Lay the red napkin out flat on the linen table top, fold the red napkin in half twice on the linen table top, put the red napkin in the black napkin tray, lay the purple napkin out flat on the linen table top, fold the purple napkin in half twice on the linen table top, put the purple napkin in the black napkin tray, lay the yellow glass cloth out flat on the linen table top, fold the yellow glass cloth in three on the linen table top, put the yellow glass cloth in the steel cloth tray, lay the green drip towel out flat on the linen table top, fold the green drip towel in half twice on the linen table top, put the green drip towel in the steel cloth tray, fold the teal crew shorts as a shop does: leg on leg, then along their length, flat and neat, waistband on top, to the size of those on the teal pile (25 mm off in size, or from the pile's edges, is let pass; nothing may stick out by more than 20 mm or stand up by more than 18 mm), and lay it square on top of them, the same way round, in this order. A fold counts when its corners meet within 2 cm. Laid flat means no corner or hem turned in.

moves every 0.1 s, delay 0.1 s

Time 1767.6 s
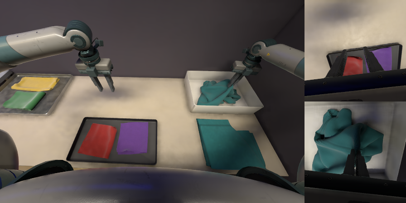C556 R630638379500600500598500479005e648561296 L440612345500600500600500497051e361551313

R488442494
R487443495
R486443495499501500500e497477505 Le501501502
R485443495
R483442494500501500500
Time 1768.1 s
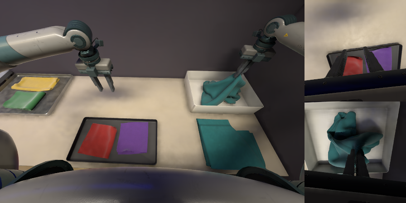C556 R626615378500600500598500479005e649552295 L440612345500600500600500497051e361551313

R483443494500501500500
R483443494
R482443495499502500500
R482443494e489474511
R482443494e489467509
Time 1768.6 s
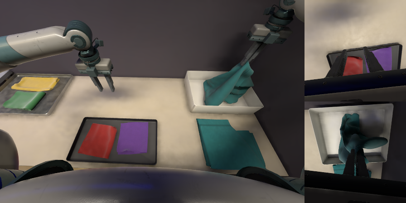C556 R619592376500600501597500477005e647543297 L440612345500600500600500497051e361551313

R482443494500501500500e489460505
R482443493500502500500e487453503
R482443493500502500500e485452502
R482443494500502500500e483450501
R481443495500502500500e481449500
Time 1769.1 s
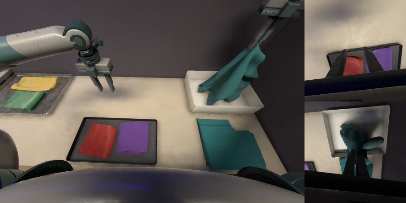C556 R612568374500600500597500475005e643526298 L440611345499600500600501497051e361551313

R481444494500503500500e478449500
R481445494e477453499
R484452494500502500500e478460499
R487462495e481467499
R492476497500501500500
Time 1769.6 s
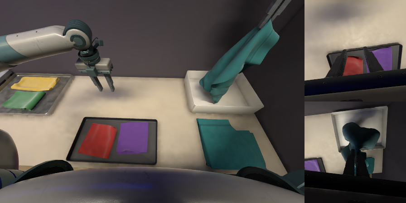C556 R605546372500600500596500472005e636506297 L440611345500600500600500497051e361551313

R496488498
hold
hold
hold
hold
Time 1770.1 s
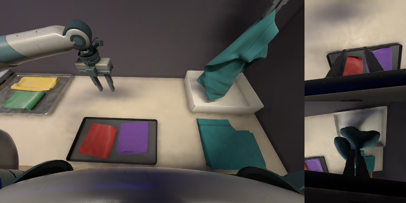C556 R603541372500600500596500471005e633501296 L440611345500600500600500497051e361551313

hold
R500498497
hold
R500498498
hold
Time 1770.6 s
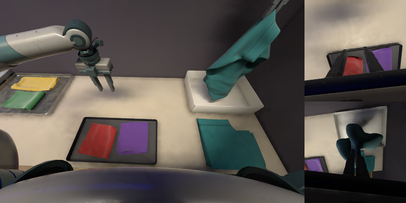C556 R603541371500600500596500471005e633501296 L440611345500600500600500497051e361551313

hold
hold
hold
hold
hold
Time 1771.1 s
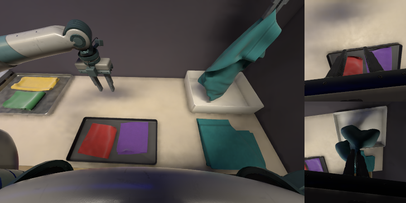C556 R603541371500600500596500471005e633501296 L440611345500600500600500497051e361551313

hold
hold
hold
hold
hold
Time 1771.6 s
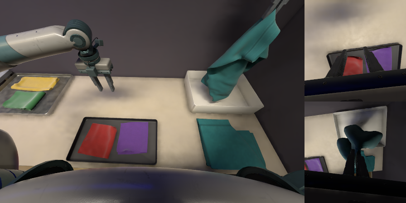C556 R603541371500600500596500471005e633501296 L440611345500600500600500497051e361551313

hold
hold
hold
hold
hold
